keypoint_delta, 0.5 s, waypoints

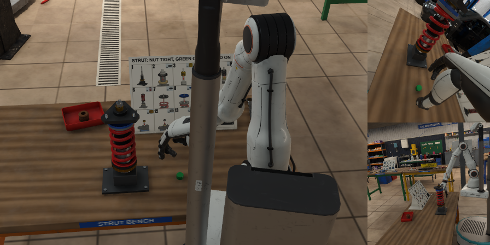R 13 1074 1127, -3 100 -2, -93 -2 38, 89, tips 24 6 177, 27 134 179, 7 98 168, -14 57 94, -30 55 84. Base. Camera 1861, 1 63 78, 100 -2 0

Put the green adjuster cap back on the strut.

R500500500544501482456499518t498479498i507514498m502551510r500500500l500500500 B500500500
